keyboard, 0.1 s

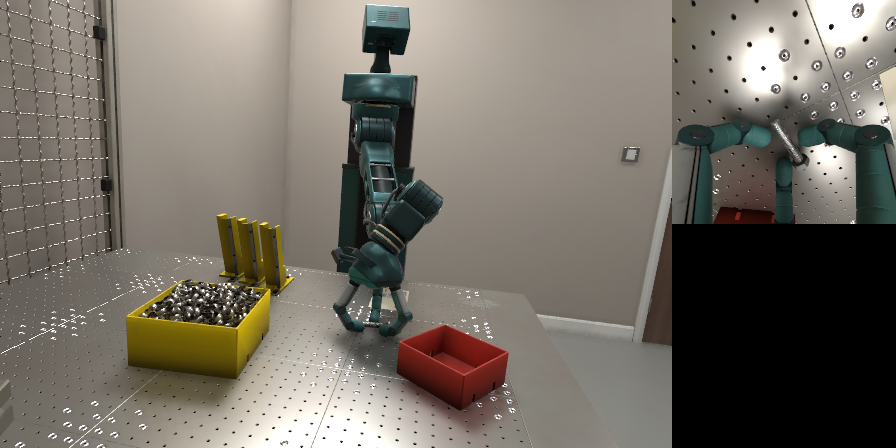R 83 330 713, 0 100 0, 95 0 32, 32, tips 0 -24 136, 21 12 136, -21 12 136. Camera 328, 1 19 98, 100 -6 0

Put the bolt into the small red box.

> x8
